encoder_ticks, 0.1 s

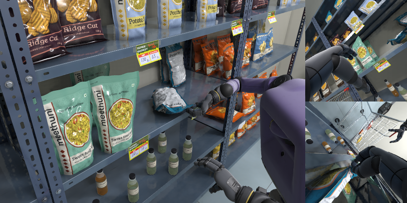R joints 55 64 -43 137 28 -51 -51, 559 -239 971, 97 -20 -10, 15 92 -35, 0, tips 16 39 104, 26 52 106, 7 52 106. L joints 52 71 -49 121 -57 -5 132, 565 218 974, 63 -56 -53, -42 33 -85, 83, tips 17 11 104, 26 -92 107, 7 -92 107. Torso joints 217. Camera 732 795 1547, 0 -89 -46, -100 0 -1
2678,2774,1558,3609,2363,1470,1464,0,16,39,104,26,52,106,7,52,106,2643,2856,1496,3426,1399,1991,3552,83,17,11,104,26,-92,107,7,-92,107,217

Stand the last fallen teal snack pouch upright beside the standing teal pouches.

2677,2775,1558,3610,2363,1471,1465,0,20,60,92,26,36,98,7,44,102,2643,2856,1495,3426,1399,1991,3552,83,17,11,104,26,-92,107,7,-92,107,217
